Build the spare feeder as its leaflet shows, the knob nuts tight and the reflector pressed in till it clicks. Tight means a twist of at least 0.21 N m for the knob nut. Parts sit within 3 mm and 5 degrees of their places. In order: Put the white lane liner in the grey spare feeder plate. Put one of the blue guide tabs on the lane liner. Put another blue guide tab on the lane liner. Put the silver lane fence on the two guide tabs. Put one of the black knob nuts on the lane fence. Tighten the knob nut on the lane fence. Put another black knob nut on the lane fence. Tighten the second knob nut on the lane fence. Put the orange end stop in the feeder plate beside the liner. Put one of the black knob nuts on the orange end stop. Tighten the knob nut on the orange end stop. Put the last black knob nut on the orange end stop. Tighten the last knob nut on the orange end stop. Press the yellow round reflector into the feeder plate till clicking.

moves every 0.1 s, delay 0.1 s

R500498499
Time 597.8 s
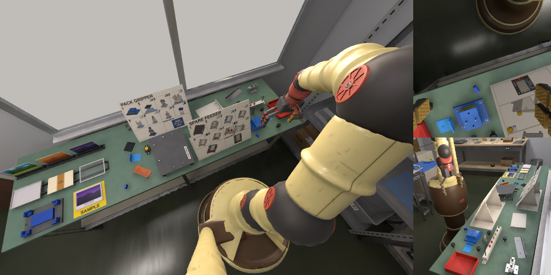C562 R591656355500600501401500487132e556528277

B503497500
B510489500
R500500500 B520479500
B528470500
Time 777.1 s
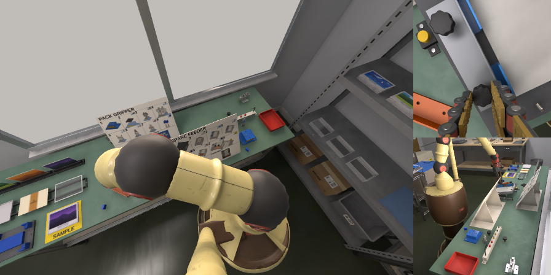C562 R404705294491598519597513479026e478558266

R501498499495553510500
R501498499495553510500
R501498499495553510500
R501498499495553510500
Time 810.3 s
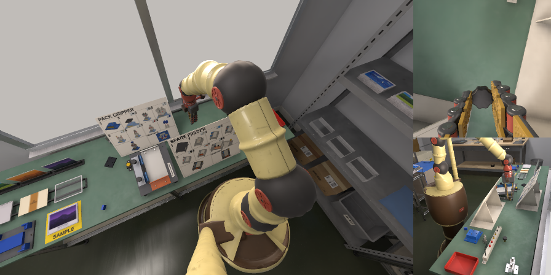C562 R471684380497600507568507427027e515551303

R463495482502481500500
R463494481502481500500
R463494481502481500500
R464495482501481499500
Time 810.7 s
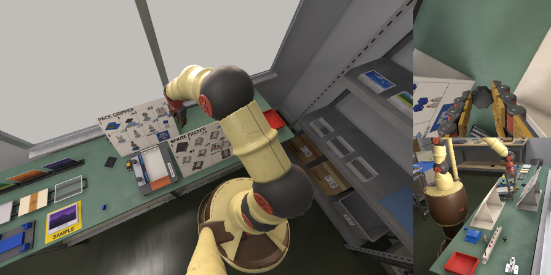C562 R457683374496600509584508446027e509551299

R464496483501480499500
R464496484502480499500
R463496484502481499500
R462495483502481499500
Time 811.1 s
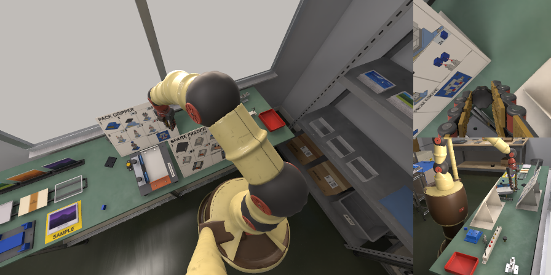C562 R441682367496599510596507473027e502552297

R463495480502481499500
R466496477502481499500
R470496472502481499500
R474497467501481499500
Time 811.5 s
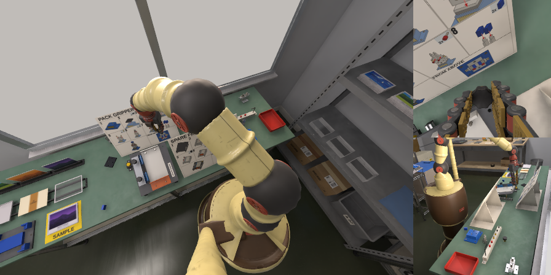C562 R426681358496599512600504500027e495554293

R480498464501481499500
R487500462502481499500
R496501459502481499500
R502501458502481499500
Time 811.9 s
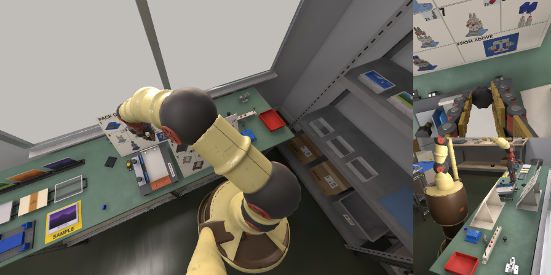C562 R418681344494599514596502528027e494551285

R507503458501481498500
R509504459501481497500
R510504458502481497500
R510503457502481498500
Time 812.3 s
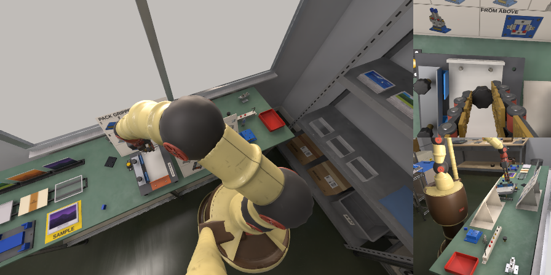C562 R420683326494599515584498554027e497548277

R510502456502481498500
R511503457502481497500
R510504459502481497500
R509504459501481497500
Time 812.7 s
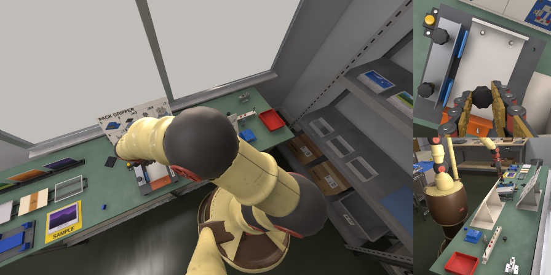C562 R424685309493598517566492575027e500545269

R508504459501482497500
R508504459502482497500
R508506459502481497500
R508510462502482497500
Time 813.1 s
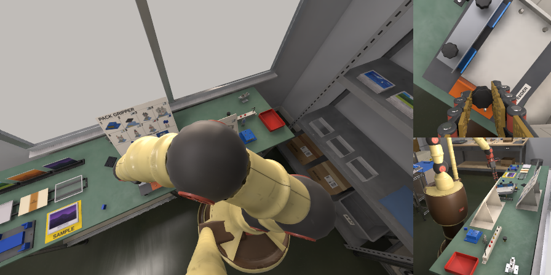C562 R427688292492598518543487589027e502544261

R505521475501488498500
R501529488
R499530498
R498525502
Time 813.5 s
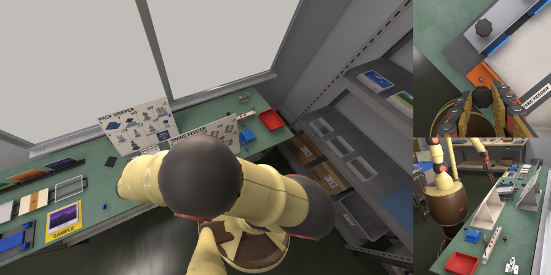C562 R427699283493598518529484594027e496549260

R500518503
R500512502
R501506500
hold
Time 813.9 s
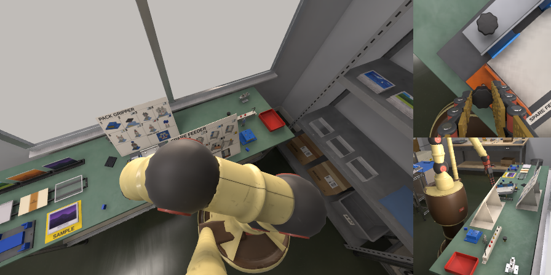C562 R427706284492598518529485594027e492552261

hold
hold
R501498500
R501499501
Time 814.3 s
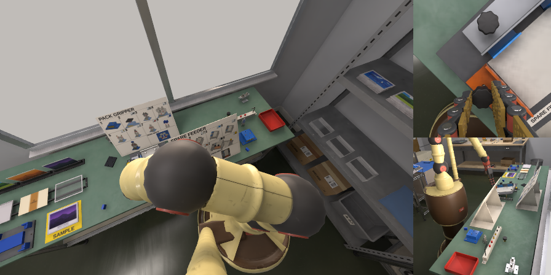C562 R427706284492598518529485594027e492552261

hold
hold
R502498500
hold
hold
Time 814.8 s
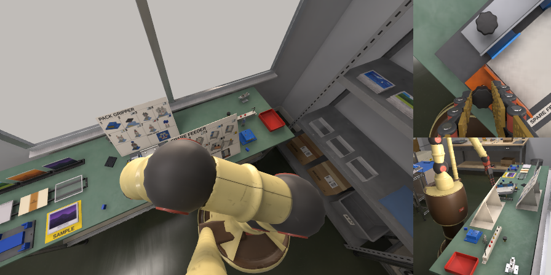C562 R427706285492598518529485594027e492553261

hold
R500499499
R500500500
R500501500
R501502500
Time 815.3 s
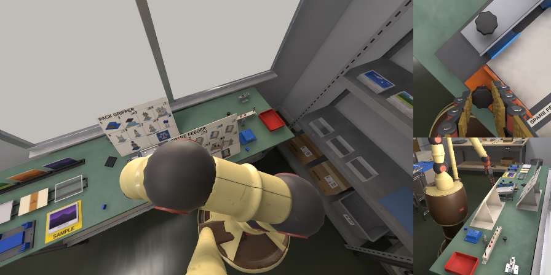C562 R427707285492598518529485594027e491553262

R502503501
R501503501
R501502500
R502501500
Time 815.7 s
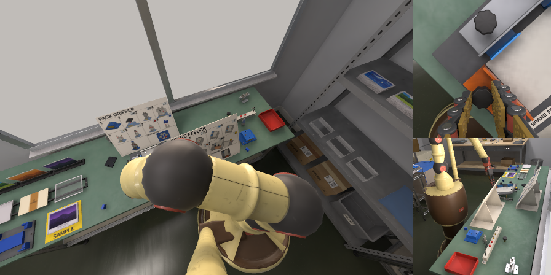C562 R427709285492598518529485594027e490554262

hold
R502500501
hold
hold
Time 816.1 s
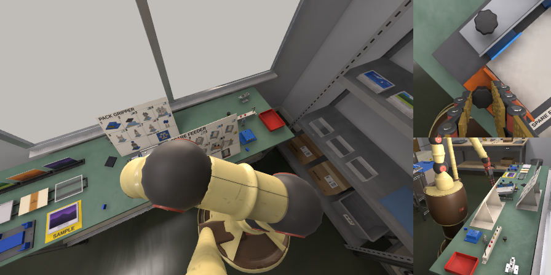C562 R427709286492598518529485594027e490554263

R502500501499513502500
R502501501498528505500
R502501501497541508500
R502501501496549509500
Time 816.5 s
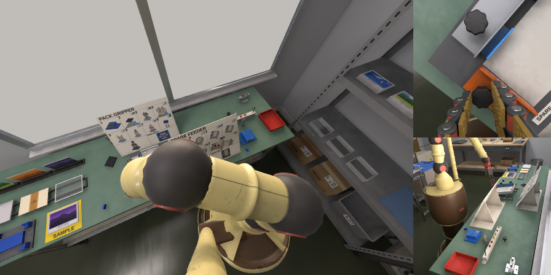C562 R427709286492598518553489584027e491555263

R502501501496553510500
R502501501496554510500
R502501501496554510500
R502501501496554510500
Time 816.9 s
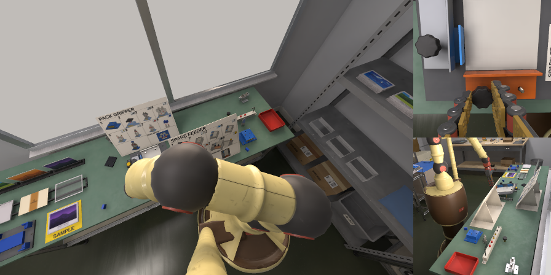C562 R427709286491598518597504524027e494557262

R502501500495554510500
R502500500495554510500
R501500500495554510500
R501500500496554510500
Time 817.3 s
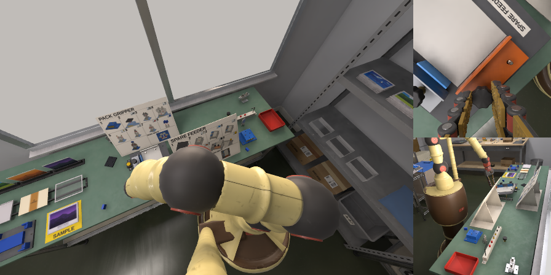C562 R427709286491598518578519441027e497559261

R501500500495554510500
R501500500495554510500
R502500500495554510500
R502500501495554510500
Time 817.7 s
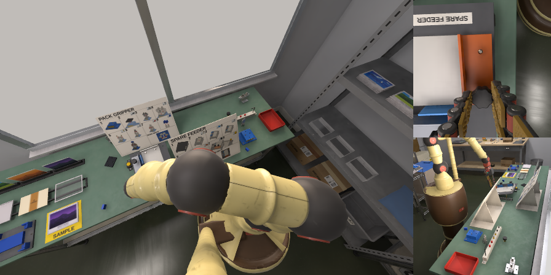C562 R427709286491598519521521404027e499561261

R502500501495554511500
R502500500495554511500
R501500500495554510500
R501500500495554510500
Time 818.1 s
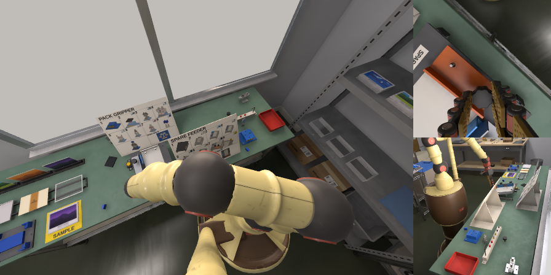C562 R427709286492598519437510423027e501563260

R501500500496554511500
R501500500496554511500
R501500500496554511500
R501500500496554510500
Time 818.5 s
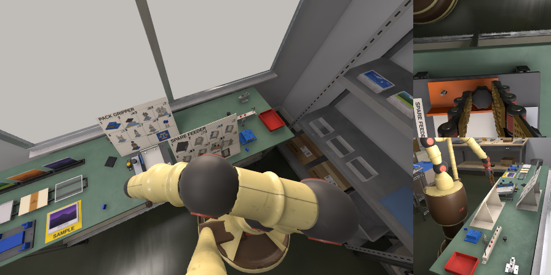C562 R427709286492598519402496481027e503565260

R501500500496553510500
R501500500496552510500
R501500500496546509500
R501499500497537507500
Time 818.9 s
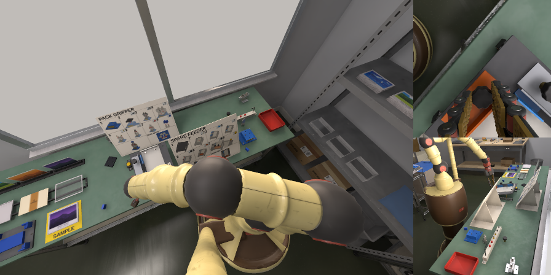C562 R426709286492598519417483553027e505567260

R501499500498521504500
R502499500500508502500
hold
hold
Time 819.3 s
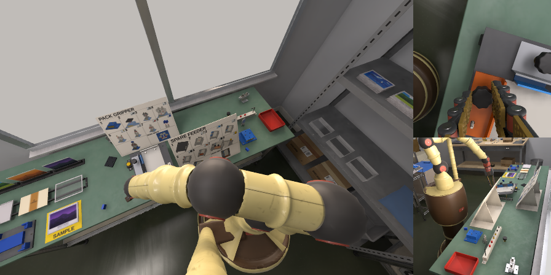C562 R427709286492598519434480573027e506568259

R501499500500500500515
R501499500500500500512
hold
hold
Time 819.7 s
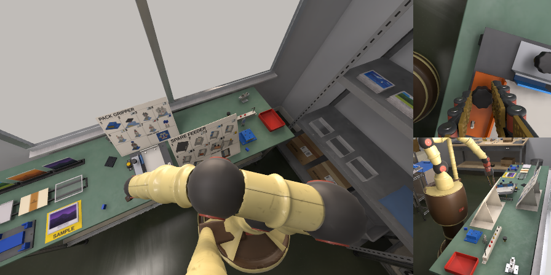C562 R427709286492598519434481573027e506568260

hold
hold
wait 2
R502499499
hold
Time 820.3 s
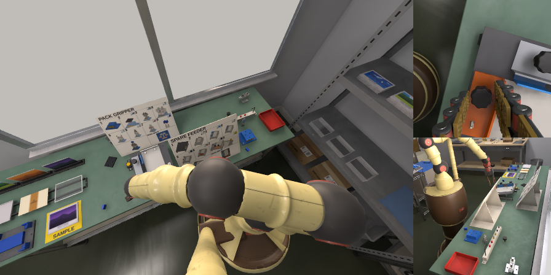C562 R427709286492598519434481573039e506568259

R501498499500499500500
R500498499501493498500
R500499499502483497500
R500499499503468494500
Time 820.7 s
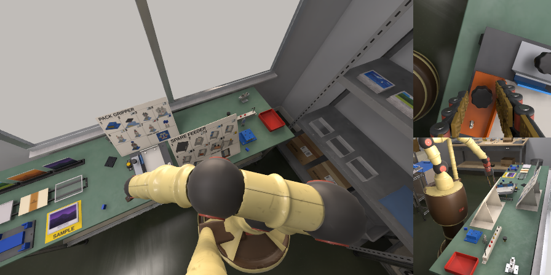C562 R427709285493598519429481568039e505568259

R501498499504456492500
R501497499504450491500
R502498499504449490500
R502499499505449490500
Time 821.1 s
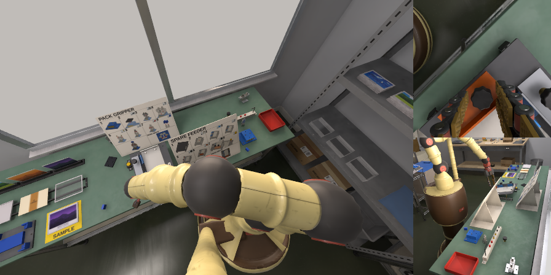C562 R427709285492598519401489511039e503565260

R501499499505449490500
R501499499505449490500
R501498499504449490500
R502499499504449490500
